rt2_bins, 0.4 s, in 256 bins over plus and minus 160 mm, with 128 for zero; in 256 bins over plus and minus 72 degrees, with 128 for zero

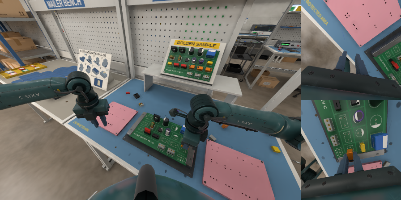R 319 -158 76, 0 0 -100, 87 -49 0, 15. L 405 211 114, 2 -1 -100, 14 -99 1, 26. Base. Camera 115 -2 479, 78 -2 -63, -3 -100 0

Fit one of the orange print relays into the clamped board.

0 127 128 121 128 128 128 255 125 189 135 129 129 147 195 128 128 128
